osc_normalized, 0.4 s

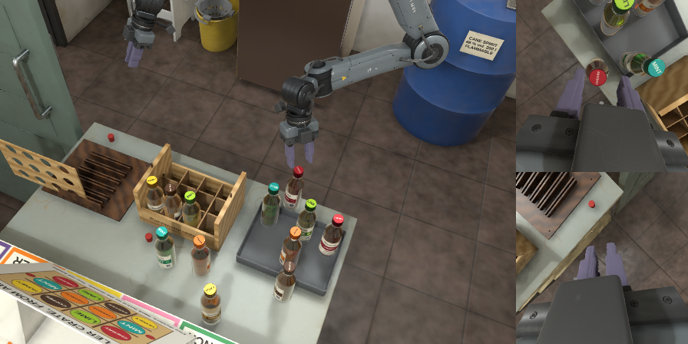R 406 -252 1124, 39 -8 -92, -21 -98 0, 15. L 261 339 1081, 12 31 -94, 93 -36 0, 46. Base. Camera 968 822 2134, -45 -40 -80, -73 68 6

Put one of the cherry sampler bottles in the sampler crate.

[0.000, 0.000, 0.000, 0.000, 0.000, 0.000, 0.69, -0.020, 0.011, 0.003, -0.001, -0.002, 0.019, 0.02, 0.000, 0.000, 0.000]
